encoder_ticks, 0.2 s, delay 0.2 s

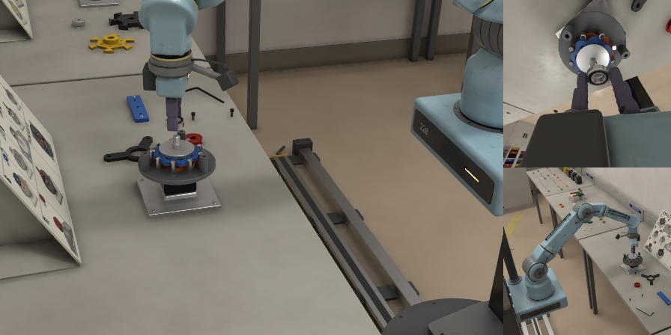R joints -9 50 -11 74 -8 68 -2, 684 34 143, 0 0 -100, -34 -94 0, 30. Torso joints 530. Base. Camera 921 1213 743, -26 -83 -49, -96 29 2
1942,2612,1918,2885,1952,2822,2023,30,530,0,0,2048

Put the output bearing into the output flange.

1938,2623,1920,2887,1959,2806,2033,23,530,0,0,2048
